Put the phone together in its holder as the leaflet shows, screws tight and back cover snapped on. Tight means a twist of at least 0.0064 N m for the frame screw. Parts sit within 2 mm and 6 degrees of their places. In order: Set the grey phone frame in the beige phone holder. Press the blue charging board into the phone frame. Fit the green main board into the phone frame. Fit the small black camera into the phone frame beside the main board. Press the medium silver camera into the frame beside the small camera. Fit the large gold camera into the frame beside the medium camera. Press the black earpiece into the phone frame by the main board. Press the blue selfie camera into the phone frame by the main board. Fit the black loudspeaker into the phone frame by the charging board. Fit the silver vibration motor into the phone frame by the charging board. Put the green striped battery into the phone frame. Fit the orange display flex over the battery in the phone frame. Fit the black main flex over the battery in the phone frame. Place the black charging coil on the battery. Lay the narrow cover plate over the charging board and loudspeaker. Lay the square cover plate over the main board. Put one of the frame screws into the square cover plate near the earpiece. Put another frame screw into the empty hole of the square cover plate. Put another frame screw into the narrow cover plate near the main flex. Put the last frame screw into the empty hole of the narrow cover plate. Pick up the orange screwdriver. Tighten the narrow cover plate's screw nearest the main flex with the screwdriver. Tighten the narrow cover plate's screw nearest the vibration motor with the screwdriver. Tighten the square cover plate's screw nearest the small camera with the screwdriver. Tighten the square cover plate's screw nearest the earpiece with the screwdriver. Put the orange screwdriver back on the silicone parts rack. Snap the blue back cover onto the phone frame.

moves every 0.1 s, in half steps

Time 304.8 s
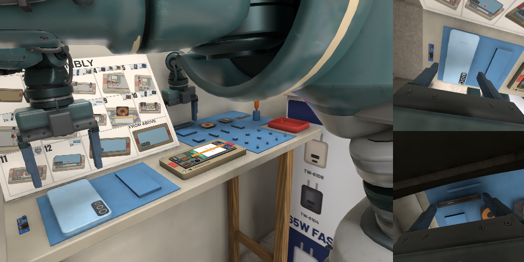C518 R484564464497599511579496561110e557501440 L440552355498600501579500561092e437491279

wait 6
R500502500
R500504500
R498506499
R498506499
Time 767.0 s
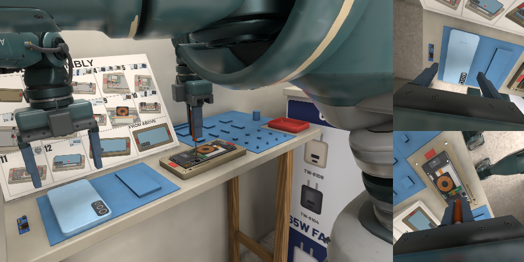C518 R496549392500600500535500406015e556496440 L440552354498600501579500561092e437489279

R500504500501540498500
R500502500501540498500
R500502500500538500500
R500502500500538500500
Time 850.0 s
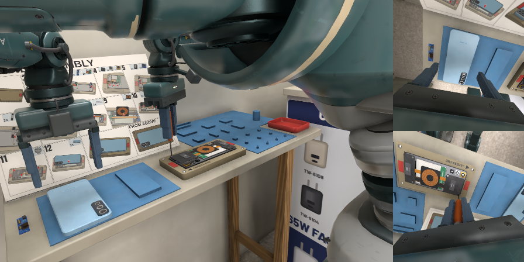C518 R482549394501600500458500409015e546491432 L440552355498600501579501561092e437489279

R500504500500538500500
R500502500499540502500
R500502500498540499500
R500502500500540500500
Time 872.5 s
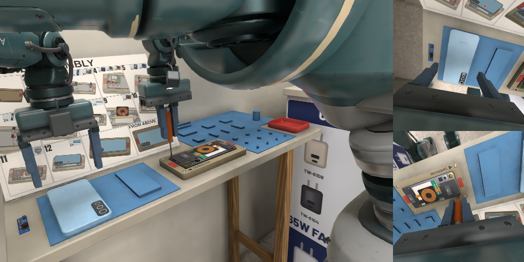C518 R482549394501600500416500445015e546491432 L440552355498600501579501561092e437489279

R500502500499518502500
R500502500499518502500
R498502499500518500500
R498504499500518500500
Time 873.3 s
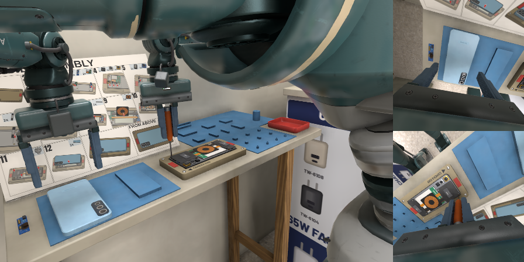C518 R482549394501600499404500471015e546491432 L440552355498600501579501561092e437489279

R500502497502518501500
R500502500499518502500
R500502500499518502500
R498502499500518500500
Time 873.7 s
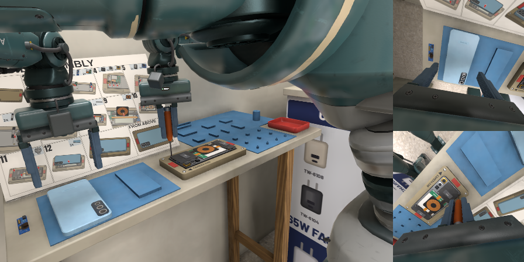C518 R483549394500600499401500484015e546491432 L440552355498600501579501561092e437489279

R498502499500518500500
R497504500498518499500
R500502500499518502500
R498502499500518500500
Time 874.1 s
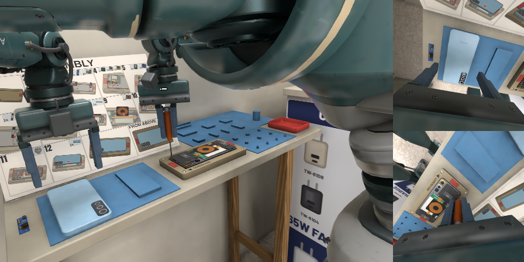C518 R483549394500600499400500497015e546491432 L440552355498600501579501561092e437489279

R498502499500518500500
R498502499500518500500
R500502500499518502500
R500504500499518502500
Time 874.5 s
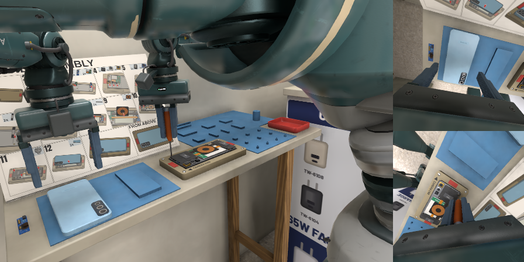C518 R483549394500600500401500510015e546491432 L440552355498600501579501561092e437489279

R498502499500518500500
R498502499500518500500
R498502499500518500500
R500504500499518502500
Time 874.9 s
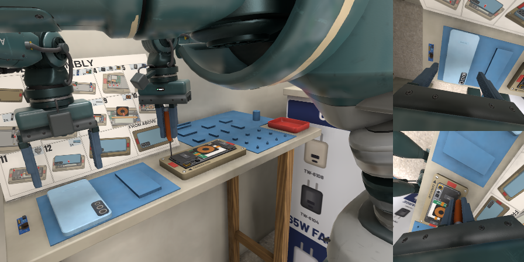C518 R483549394500600500403500523015e546491432 L440552355498600501579501561092e437489279

R500502500499518502500
R497502500498518499500
R497502500498518499500
R498504499500518500500
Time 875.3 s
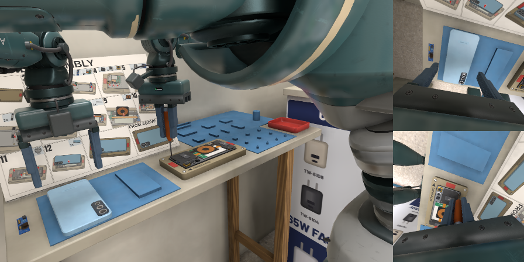C518 R483549394500600499407501536015e546491432 L440552355498600501579501561092e437489279

R500502500500518503500
R500502500499518502500
R498504499500518500500
R498504499500518500500
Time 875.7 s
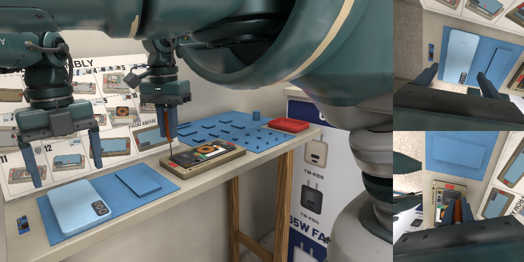C518 R483549394500600500412500548015e546492432 L440552355498600501579501561092e437489279

R498502499500516500500
R500502500499512502500
R500500500500496500500
hold
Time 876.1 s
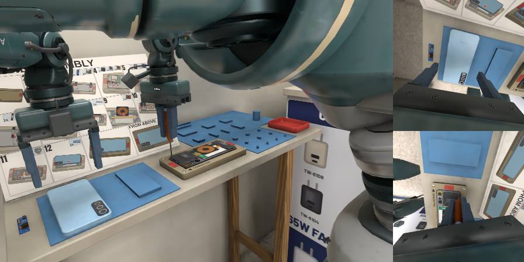C518 R483549393499600500415500553015e546491432 L440552355498600501579501561092e437489279

hold
hold
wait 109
R500500500500494500500
R500500500500488500500
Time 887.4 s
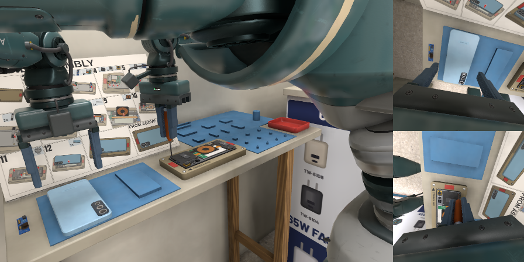C518 R483549393500600500414500551015e546491432 L440552355498600501579500561092e437489279

hold
hold
R500498500
R500496500
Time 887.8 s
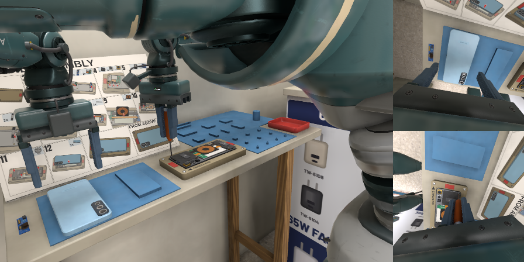C518 R483549393500600500412500547015e546491432 L440552355498600501579500561092e437489279

R500490500
R500486503500498500500
R507484510500486500500
R514484518500474500500
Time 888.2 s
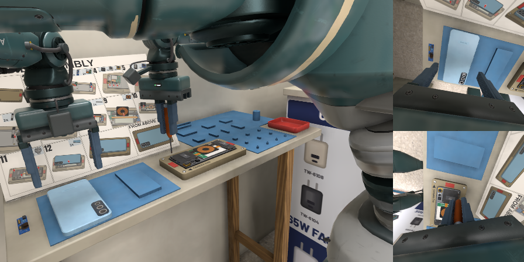C518 R484547394500600500410500543015e547490432 L440552354499600501579500561092e437489279

R522484527500470500500
R529486532500470500500
R532488537500470500500
R535486541500468500500
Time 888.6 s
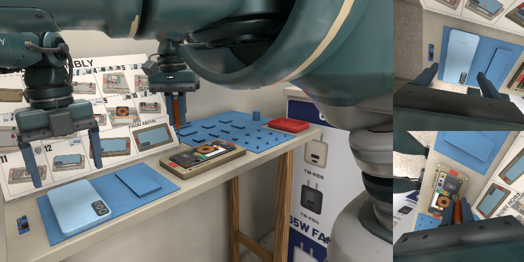C518 R489544401499600500403500522015e553488438 L440552355499600501579500561092e437489279

R541486545500468500500
R543488549500470500500
R543490552501470498500
R545492556500468497500
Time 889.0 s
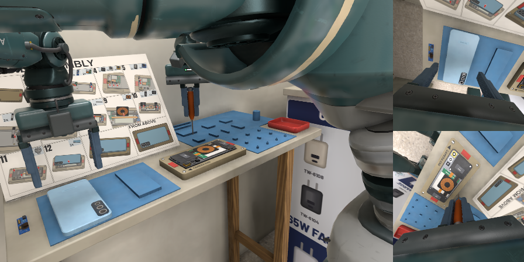C518 R498541412499600500400499499015e564487445 L440552355499600501579500561092e437489279

R549492559498468499500
R552490561500470500500
R553492562500470500500
R553494562500470500500
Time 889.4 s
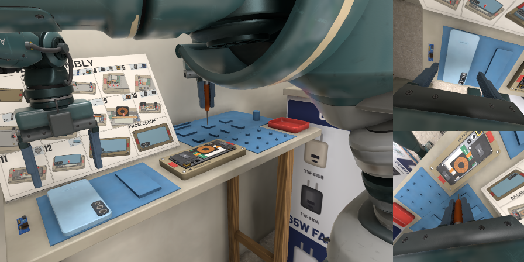C518 R508539425500600500403500476015e578486451 L440552355499600501579500561092e437489279

R555498563500468500500
R554500565501468498500
R557500567501470498500
R558500566500470500500
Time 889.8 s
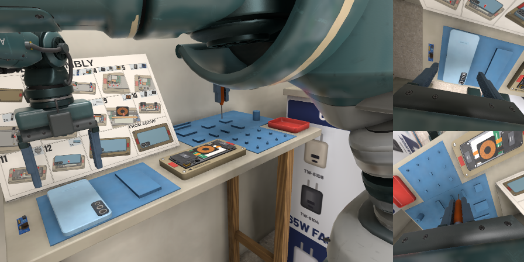C518 R520539439500600500411500455015e593487454 L440552355499600501579500561092e437489279

R557500565500470500500
R553500562501468498500
R552498561501468498500
R552500561500468500500
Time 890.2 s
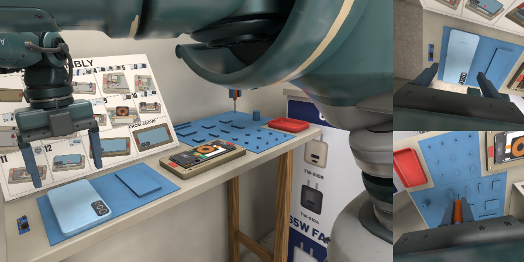C518 R531539452500600500424500435015e606487454 L440552355499600501579500561092e437489279

R551500558500470500500
R550500557500470500500
R544502555500468500500
R541502553500468500500
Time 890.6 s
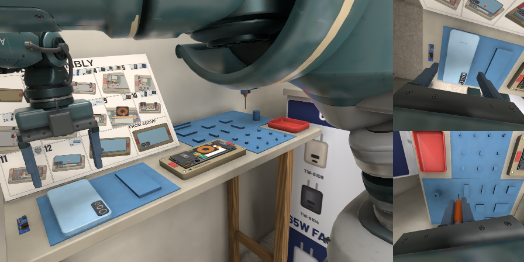C518 R540539463500600499438500422015e616488453 L440552355499600501579500561092e437489279

R539502549500468500500
R538502543500470500500e528494493
R534504538501470498500
R530504533503468500500
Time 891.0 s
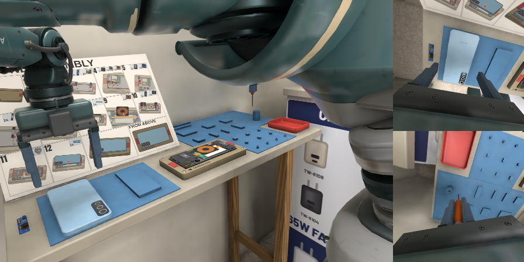C518 R549539474500600500460500408015e622487452 L440552355498600501579501561092e437488280

R526504529500468500500
R522502524500472500500
R510510513500482500500
R502516504
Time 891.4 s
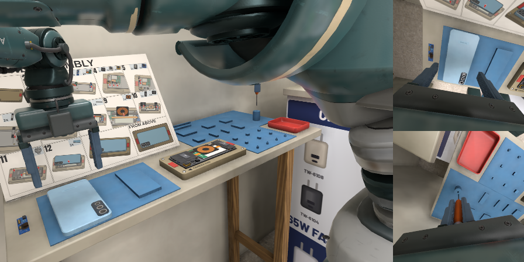C518 R553540478500600500478500403015e624487451 L440552355499600501579501561092e437488280

R499516502
R499512502
hold
hold
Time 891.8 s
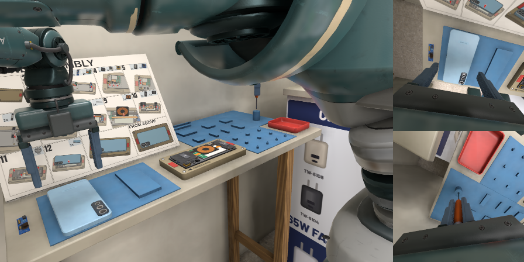C518 R553543479500600500479500402015e624488451 L440552355498600501579501561092e437488279

hold
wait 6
R500502500
R500506500
R500506500
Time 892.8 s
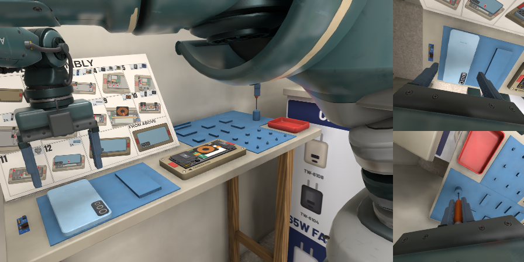C518 R553544479500600500479500402015e624489451 L440552355498600501579500561092e437488279

R500506500
R500506500
R500506500
R500504500
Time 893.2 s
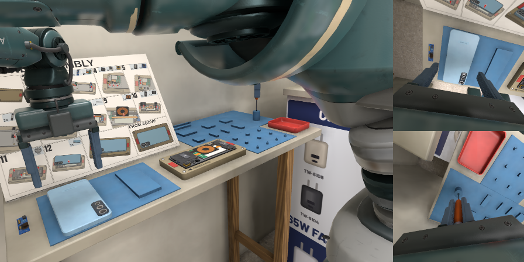C518 R553545479500600500479500402015e624489451 L440552355498600501579500561092e437488279

R500504500
R500506500
R500510500
R500512500
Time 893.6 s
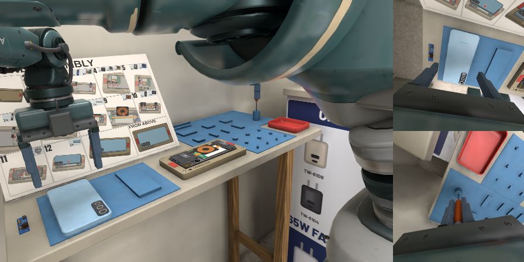C518 R553547479500600500479500402015e624490451 L440552355498600501579500561092e437488279

R500512500
R500512500
R500512500
R500510500
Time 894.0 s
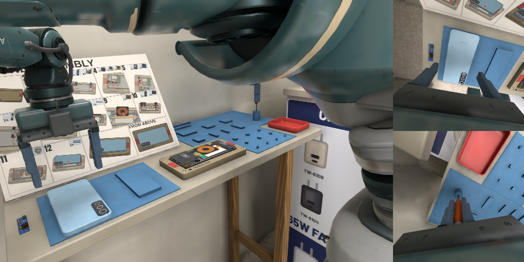C518 R553549479500600500479500402015e624490451 L440552355498600501579500561092e437488279

R500510500
R500512500
R500512500
R499510502
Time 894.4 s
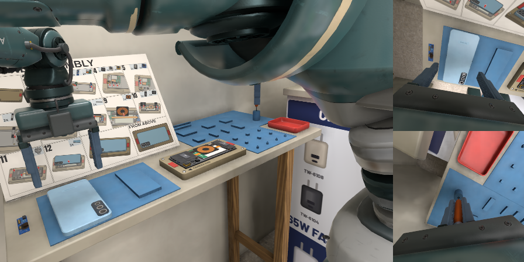C518 R553552479500600500479500402015e624491451 L440552355498600501579501561092e437488279

R499510502
R500510500
hold
R500502500
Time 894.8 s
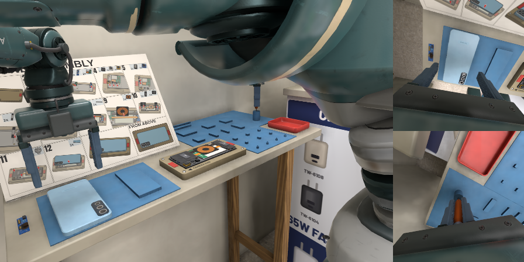C518 R553553479500600500479500402015e623492451 L440552355498600501579501561092e437488279

R500502500
R500504500
hold
hold
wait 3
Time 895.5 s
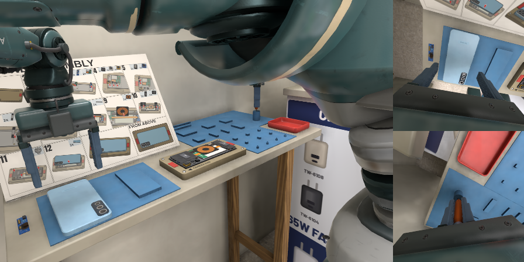C518 R553554479500600500479500402015e623492451 L440552355498600501579500561092e437488279

R499500502500500500521
hold
R500500500
hold
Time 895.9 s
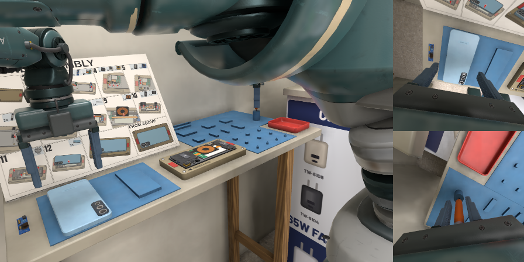C518 R552554479500600500479500402036e623492451 L440552355498600501579500561092e437488279

hold
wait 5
R500498500
R502494501
R502492501
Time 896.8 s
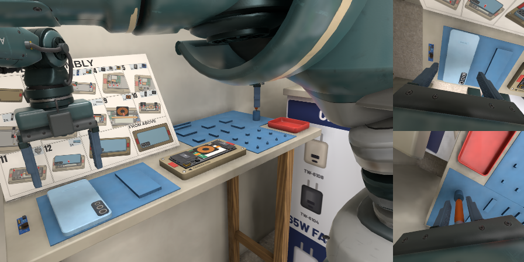C518 R553553479500600500479500402036e623492451 L440552355498600501579500561092e437488279

R500492500
R498484499
R501470498
R501460498
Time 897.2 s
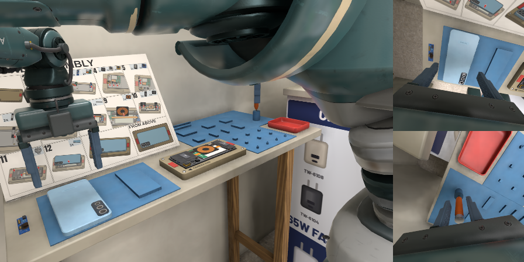C518 R553549479500600500479500402036e624491451 L440552355499600501579500561092e437488279

R500458500
R500458500
R500458500
R501458498
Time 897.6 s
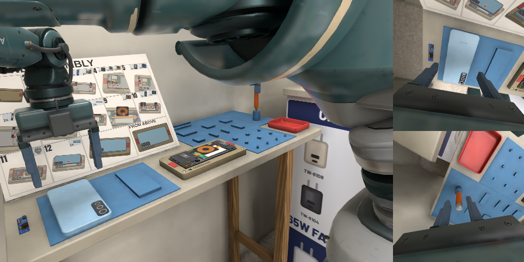C518 R553540479500600500479500402036e624488451 L440552355498600501579500561092e437488279

R500458497
R498464499
R498472499
R500480500
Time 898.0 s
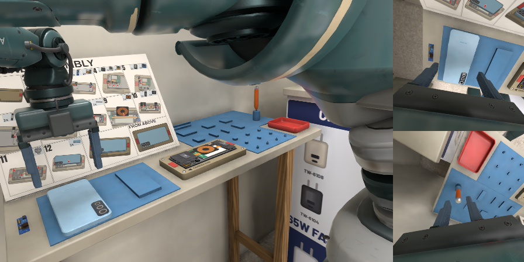C518 R553532478500600500479500402036e624486451 L440552355498600501579501561092e437488279

hold
hold
hold
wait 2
Re499510502 L500508500e500514500
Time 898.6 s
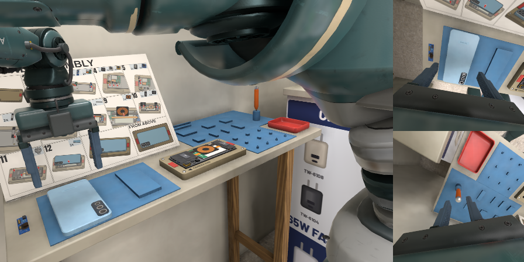C518 R553532478500600500479500402036e624485451 L440552355498600501579500561092e437488279

L502516501
L503522500
L503522500
L501526498
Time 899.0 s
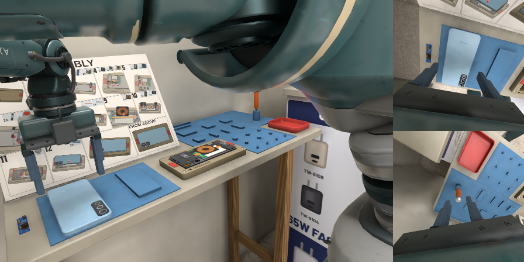C518 R553532478500600500479500402036e624487451 L440556355499600501579500561092e437491280

L497524500
L497524500
L500524500
L500524500
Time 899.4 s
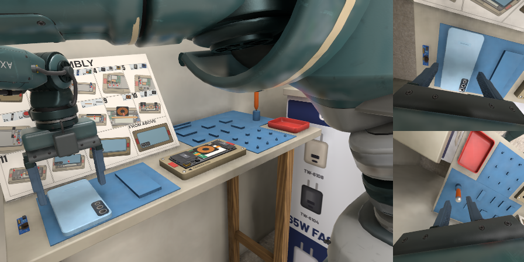C518 R553532478500600500479500402036e624487451 L440561355498600501579501561092e437492280

L500522500
L499516502
L499510502
L498508499501498498500
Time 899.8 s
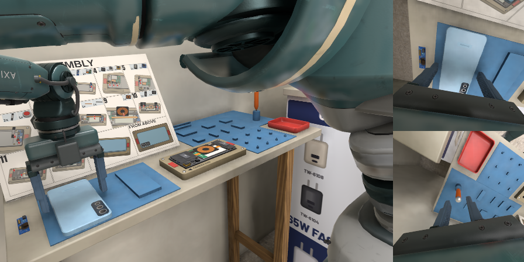C518 R553532478500600500479500402036e624487451 L440565355498600501579501561092e436493281

L498508499
L500506500500500500500
hold
L501502498
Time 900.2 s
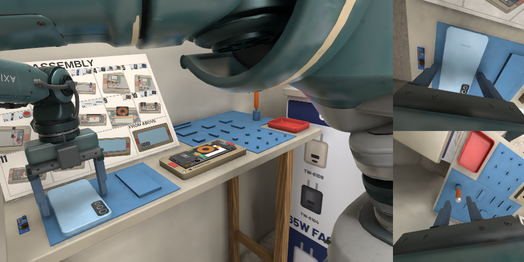C518 R553532478500600500479500402036e624487451 L440566355499600501579500561092e436493281

L501504498
hold
hold
hold
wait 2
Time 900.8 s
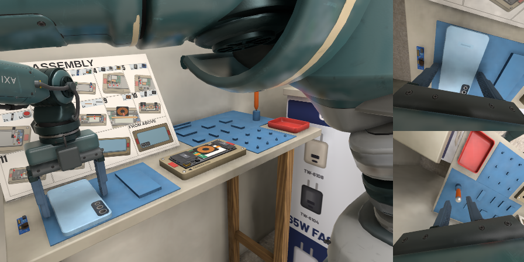C518 R553532478500600500479500402036e624487451 L440566354499600501579500561092e437493281

L500500500500500500482
hold
hold
hold
hold
L500500500500500500492
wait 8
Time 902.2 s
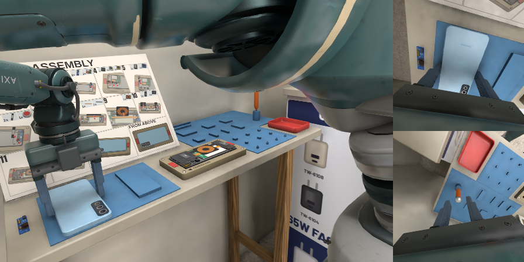C518 R553532478500600500479500402036e624487451 L440566354499600501579500561079e437493281

L500496500
L500490500
L500484500
L500478500
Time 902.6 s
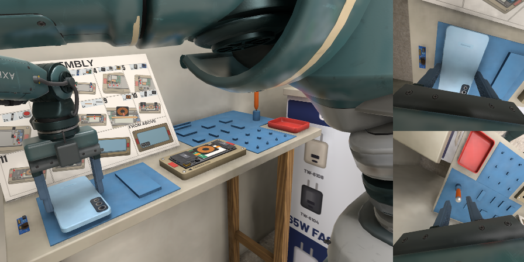C518 R553532478500600500479500402036e624487451 L440565354499600501579500562079e437493281

L502474501
L506472502
L511478506500508500500
L514486511500516500500
